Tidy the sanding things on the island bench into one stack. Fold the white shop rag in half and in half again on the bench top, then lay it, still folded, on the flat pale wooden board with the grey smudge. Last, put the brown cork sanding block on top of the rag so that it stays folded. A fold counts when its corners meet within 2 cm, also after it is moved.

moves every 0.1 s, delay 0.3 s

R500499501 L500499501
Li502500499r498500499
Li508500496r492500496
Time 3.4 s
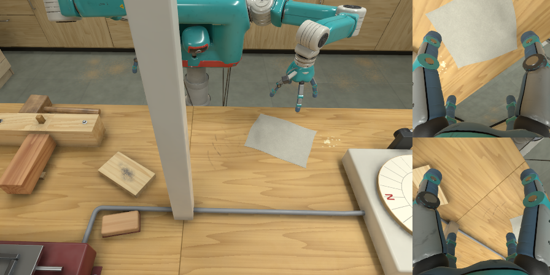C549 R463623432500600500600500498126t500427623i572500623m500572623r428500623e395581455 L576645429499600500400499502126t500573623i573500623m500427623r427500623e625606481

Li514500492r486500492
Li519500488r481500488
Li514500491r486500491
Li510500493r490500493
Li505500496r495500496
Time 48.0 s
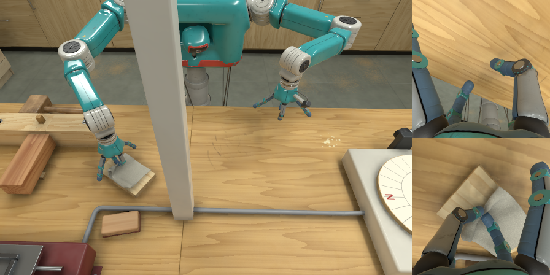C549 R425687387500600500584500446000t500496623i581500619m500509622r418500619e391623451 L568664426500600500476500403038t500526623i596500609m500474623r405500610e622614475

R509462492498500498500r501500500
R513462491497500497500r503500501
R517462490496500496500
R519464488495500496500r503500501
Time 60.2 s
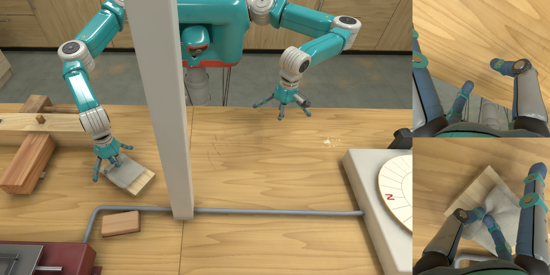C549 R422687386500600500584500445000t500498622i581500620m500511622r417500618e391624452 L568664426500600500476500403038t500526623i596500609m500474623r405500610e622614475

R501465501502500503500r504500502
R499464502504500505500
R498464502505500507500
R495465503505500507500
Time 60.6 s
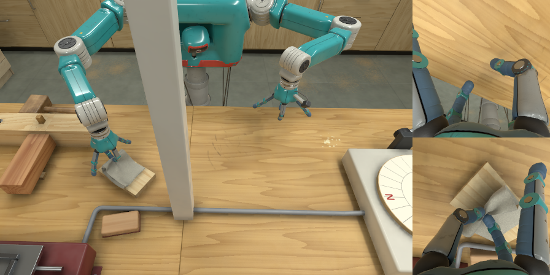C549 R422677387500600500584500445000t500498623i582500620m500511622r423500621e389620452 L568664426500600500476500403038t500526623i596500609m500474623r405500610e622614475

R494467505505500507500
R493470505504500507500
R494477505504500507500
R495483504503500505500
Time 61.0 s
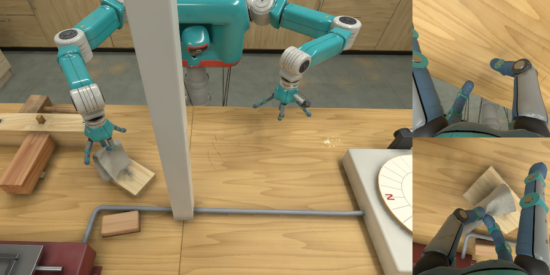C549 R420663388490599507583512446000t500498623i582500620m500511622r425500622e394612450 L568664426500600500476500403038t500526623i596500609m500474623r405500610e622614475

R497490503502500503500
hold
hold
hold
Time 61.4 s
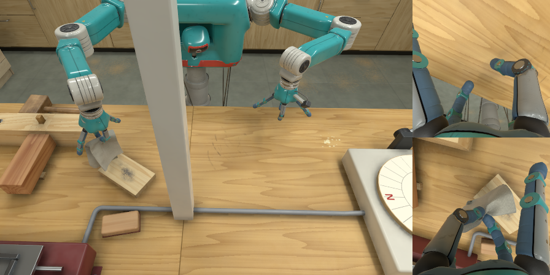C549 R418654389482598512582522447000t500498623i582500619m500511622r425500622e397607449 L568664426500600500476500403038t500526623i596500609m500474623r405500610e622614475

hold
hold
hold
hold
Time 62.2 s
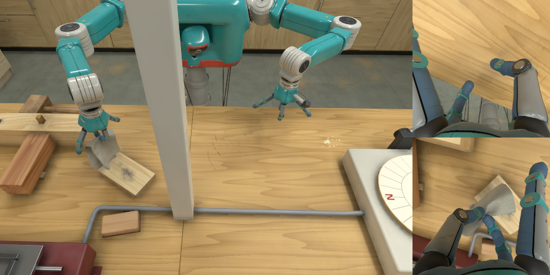C549 R417654389481597513582523447000t500498623i582500619m500511622r425500622e397606449 L568664426500600500476500403038t500526623i596500609m500474623r405500610e622614475

R494500505
R487501510e480498506
R480502515
R476503518
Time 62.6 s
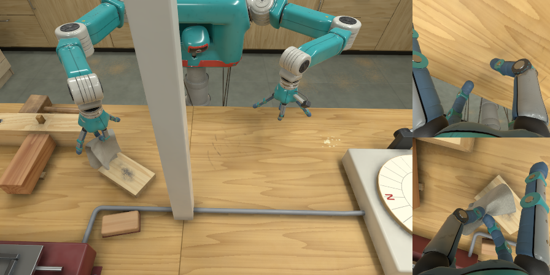C549 R417654389481597513582523447000t500498623i582500619m500511622r425500622e397606449 L568664426500600500476500403038t500526623i596500609m500474623r405500610e622614475

R477510517
R481516513
R492522506
R505522498499500499500
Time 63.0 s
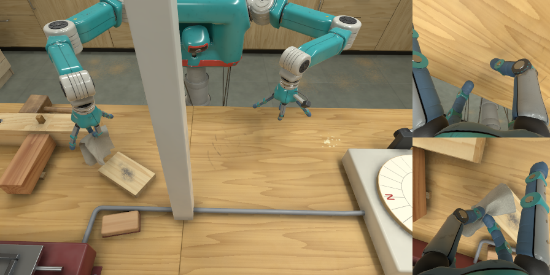C549 R409656396481597513582523447000t500498623i583500619m500511622r425500622e386606453 L568664426500600500476500403038t500526623i596500609m500474623r405500610e622614475

R517513490
R524503485499500499500
R528498483498500498500
R529498484498500498500
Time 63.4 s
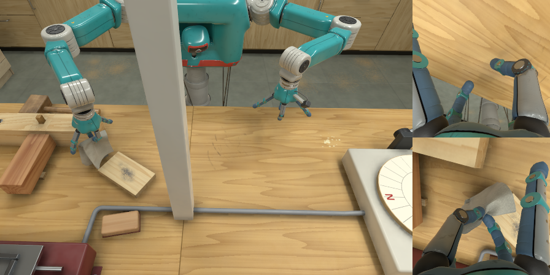C549 R406664397482598512582522447000t500498623i583500619m500511622r425500622e382611455 L568664426500600500476500403038t500526623i596500609m500474623r405500610e622614475

R528499484498500498500
R528502483498500498500
R526508484495500495500
R523513486492499493500
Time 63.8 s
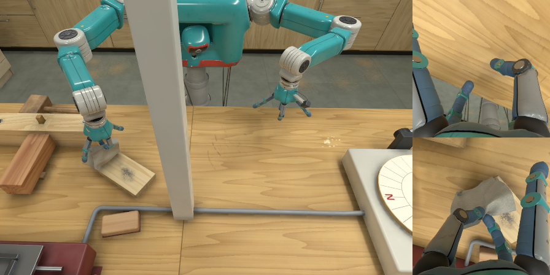C549 R417666390484598510582519446000t500498623i583500619m500511622r425500622e393612450 L568664426500600500476500403038t500526623i596500609m500474623r405500610e622614475

R520518488490499491500
R521519488490500491500
R520521488491500492500
R519521489493500494500
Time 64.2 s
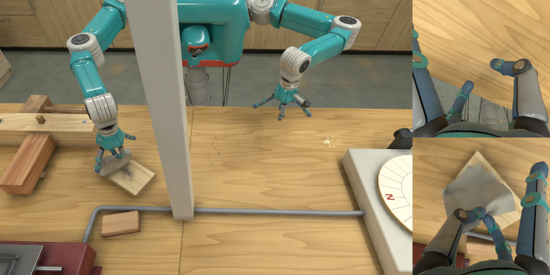C549 R430670382492600502584508446000t500498623i583500619m500511622r425500622e403615447 L568664426500600500476500403038t500526623i596500609m500474623r405500610e622614475

R518522490494500495500
R516521491495500496500e513510499
R512517493496500497500
R508510495497500498500
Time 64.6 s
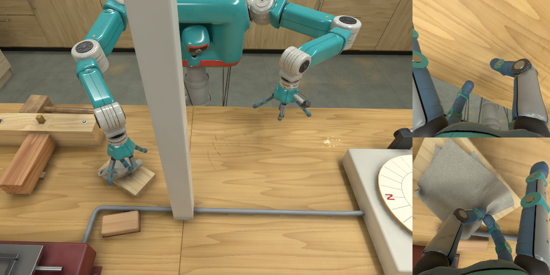C549 R438680376503599490584492446000t500498623i583500619m500511622r425500622e405621447 L568664426500600500476500403038t500526623i596500609m500474623r405500610e622614475

R504505498
hold
hold
hold
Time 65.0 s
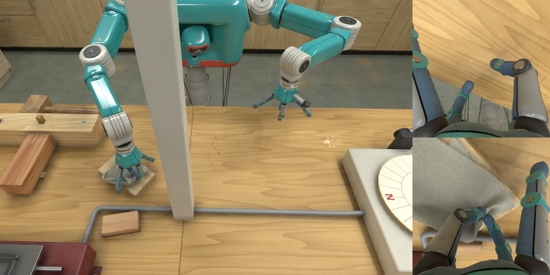C549 R443687373507599485583486446000t500498623i583500619m500511622r425500622e410625447 L568664426500600500476500403038t500526623i596500609m500474623r405500610e622614475

R501499500t500510493i503500498m500484491r498500499
R503499499t500498497i504500497m500494496r490500495
R505498498t500485500i509500494m500506500r488500494
R505498498t500482501m500511501r486500491
R504497499t500482502i508500494m500513503r490500493
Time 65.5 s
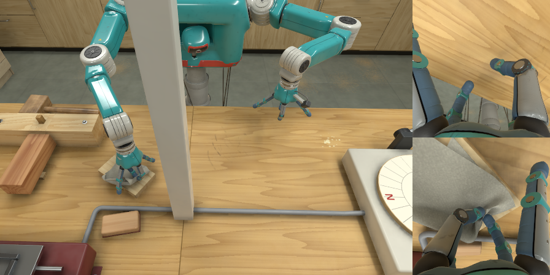C549 R443687373507599485583486446000t500498623i583500619m500511622r425500622e411625447 L568664426500600500476500403038t500526623i596500609m500474623r405500610e622614475

R503497499t500487502i505500496m500507502r495500496
R502494499t500491501r496500496
R502490500t500490500i503500497m500504500r496500497
R500485500t500486500m500513500r496500496
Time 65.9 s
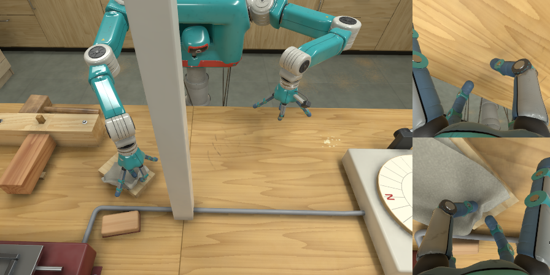C549 R445687372507599485583486446024t500482622i589500614m500519622r411500614e414625447 L568664426500600500476500403038t500526623i596500609m500474623r405500610e622614475

R499479501i504500497m500515500
R497472504t500495500i504500497r498500498
R492467508i503500497
R482466515502500501500i503500497
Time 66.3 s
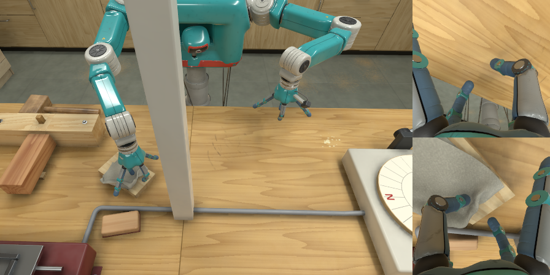C549 R446683371507599485583487446044t500468623i590500614m500525623r406500610e415623446 L568664426500600500476500403038t500526623i596500609m500474623r405500610e622614475

R475469521505500502500i503500497
R473477524507500503500i503500497
R475485522507500503500e475489507
R479490518507499503500
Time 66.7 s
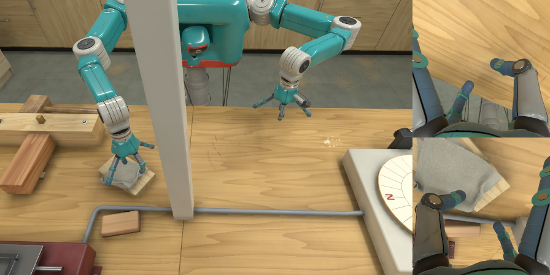C549 R442671375506599486583487446061t500463623i593500611m500537623r404500608e405617447 L568664426500600500476500403038t500526623i596500609m500474623r405500610e622614475

R484492514507499503500
R492496509
R497497503
hold
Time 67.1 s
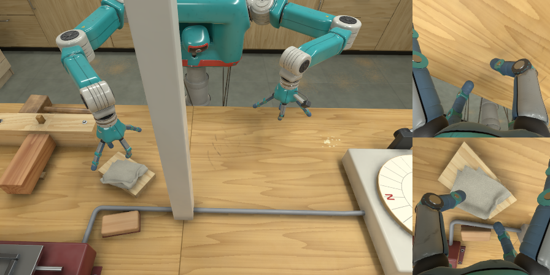C549 R432664384502600496584496446061t500463623i596500609m500537623r404500608e395612449 L568664426500600500476500403038t500526623i596500609m500474623r405500610e622614475

hold
R502501503495503500500
R504505505490505500500
R505508508485507500500
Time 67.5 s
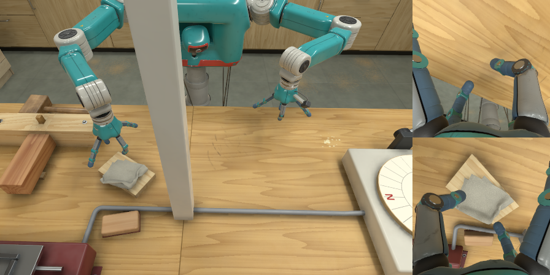C549 R429663386500600500584500446061t500463623i596500608m500537623r404500608e394612450 L568664426500600500476500403038t500526623i596500609m500474623r405500610e622614475

R507509510481509500500
R508511511478510499500
R509512512477510499500
R509512512477510499500
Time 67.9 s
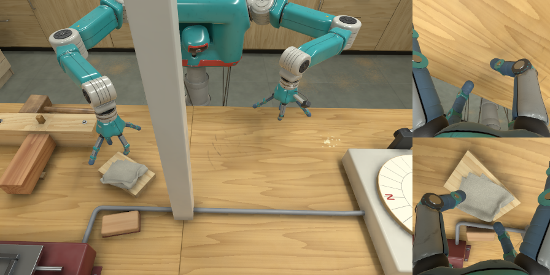C549 R431665387499599487580493441061t500463623i596500608m500537623r404500608e387614452 L568664426500600500476500403038t500526623i596500609m500474623r405500610e622614475

R509512511477510499500
R508511510479510499500
R507509509482508499500
R506506507485506499500e503512500
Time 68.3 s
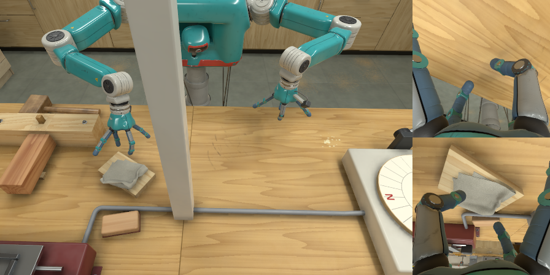C549 R434670391496589455571471436061t500463623i596500608m500537623r404500608e378618457 L568664426500600500476500403038t500526623i596500609m500474623r405500610e622614475

R504504505489505500500
R502501502494503500500
hold
R500499501
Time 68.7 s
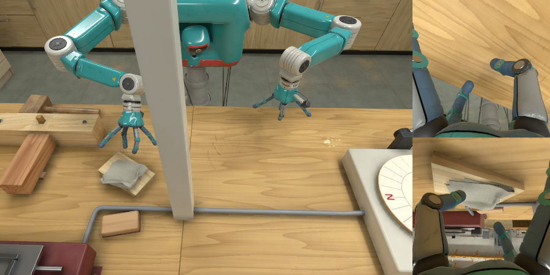C549 R437675394490574434563453438061t500463623i596500608m500537623r404500608e377625459 L568664426500600500476500403038t500526623i596500609m500474623r405500610e622614475

hold
R500499501501499500500t500504500m500495500
R497499499506496501500t500512500m500488500
R493498497512491502500t500512500m500488500
R490497495518486503500t500512500m500487500
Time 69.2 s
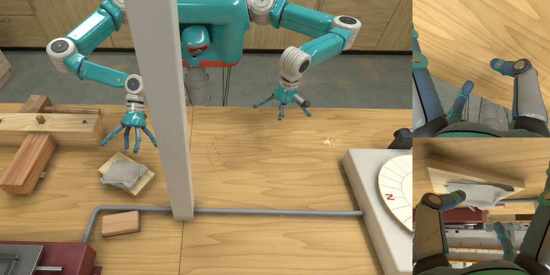C549 R438675394488571430561450439061t500463623i596500608m500537623r404500608e377626459 L568664426500600500476500403038t500526623i596500609m500474623r405500610e622614475

R488498494523483504500t500502500m500496499
R488498494525482504500t500507497i499500501m500490496r502500502
R488498494525482504500t500503500i501500500m500497500r499500500
R489498494525481503500t500505499i499500501m500493498r501500501
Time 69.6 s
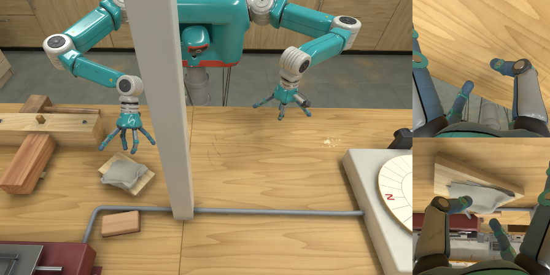C549 R436676393493579439568459439039t500474623i596500608m500527624r404500608e375621459 L568664426500600500476500403038t500526623i596500609m500474623r405500610e622614475

R490499494525481503500t500508497i496500503m500488495r505500504
R490505495522483503500t500499500i500500501m500500501r500500499
R491512496518486503500t500503499i499500501m500496499r498500498
R494519498511491502500t500497503i503500498m500506504r495500495
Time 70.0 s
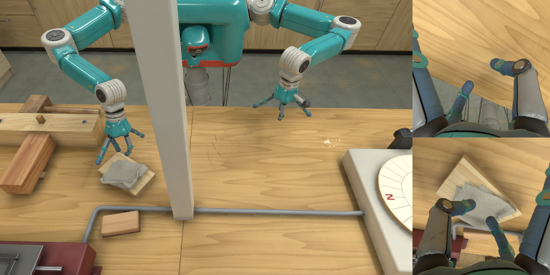C549 R430676391501597474586486451025t500481622i596500608m500519622r404500609e379616456 L568664426500600500476500403038t500526623i596500609m500474623r405500610e622614475

R498521500t500501500i501500500m500498499r496500496
R499518501t500498502i501500499m500504502r495500496
R499512501t500499501r497500497
R500505501r497500497
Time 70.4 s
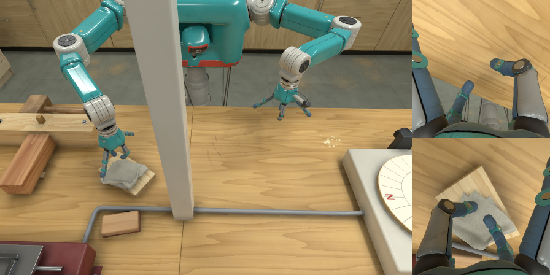C549 R427681389500600500595500468017t500484622i595500609m500514621r408500612e390619451 L568664426500600500476500403038t500526623i596500609m500474623r405500610e622614475

Rr497500497
Rr497500497
Rr495500495
Rm500502501r497500497
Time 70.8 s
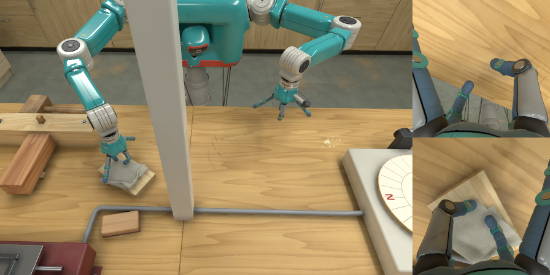C549 R427687389500600501595500468022t500482623i596500609m500517623r407500611e391622451 L568664426500600500476500403038t500526623i596500609m500474623r405500610e622614475

R500500501
R500502501r497500497
R500503501r494500495
hold
Rm500503501r497500497
R499503501t500505500m500498501
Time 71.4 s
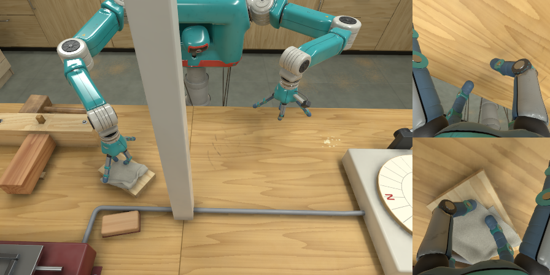C549 R427687389500600500595500468022t500482623i596500609m500517623r408500612e391622451 L568664426500600500476500403038t500526623i596500609m500474623r405500610e622614475

Rm500497501r499500499
Rt500505500m500497501
Rt500505500m500496501
Rt500505500m500496501
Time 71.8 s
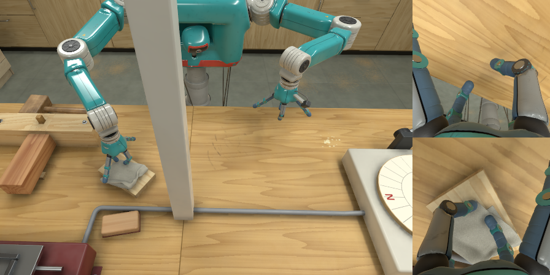C549 R427687389500600500595500468018t500484623i596500609m500516622r407500611e391622451 L568664426500600500476500403038t500526623i596500609m500474623r405500610e622614475

Rt500505500m500497501
Rt500505500m500496501
Rt500505500m500496501
Rt500505500m500501501
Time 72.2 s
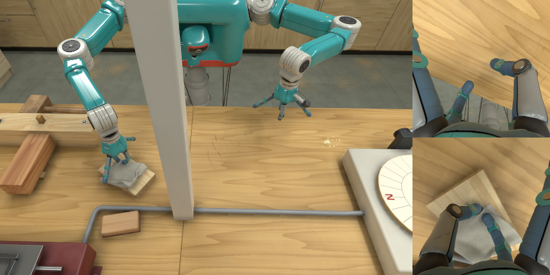C549 R427687389500600500595500468006t500491623i596500609m500510622r405500610e391622451 L568664426500600500476500403038t500526623i596500609m500474623r405500610e622614475

Rt500506499
Rt500505497m500494497r499500499
Rt500509494i496500503m500486493r501500501
Rt500513490i495500504m500479487r504500503
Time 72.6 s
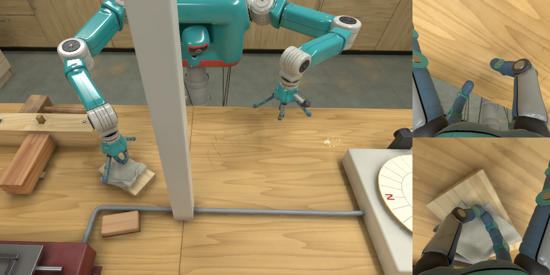C549 R427687389500600500595500468001t500494624i596500609m500508624r405500610e391622451 L568664426500600500476500403038t500526623i596500609m500474623r405500610e622614475

Rt500515490i495500504m500478486r506500505
Ri495500504m500479487r506500504
Ri495500504r505500504
Ri494500504r506500504
Ri494500504r506500504
